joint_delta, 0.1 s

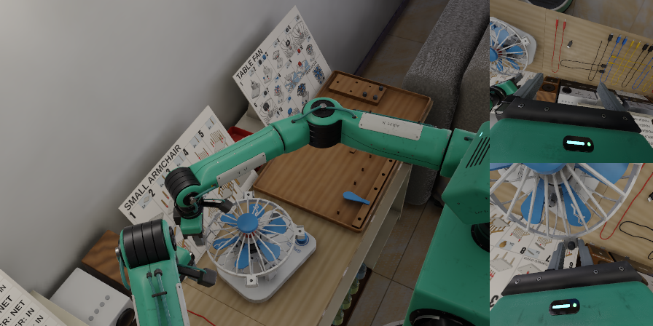R joints 91 -1 -91 57 -89 89 -152, 685 86 195, 0 0 -100, -50 87 0, 27. L joints 106 56 -76 100 105 -115 49, 537 335 428, 0 0 -100, 0 100 0, 110. Torso joints 604. Base. Camera 140 598 1322, 37 -53 -76, -87 -47 -10

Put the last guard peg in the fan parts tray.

R500503500503500500500500 B500500500
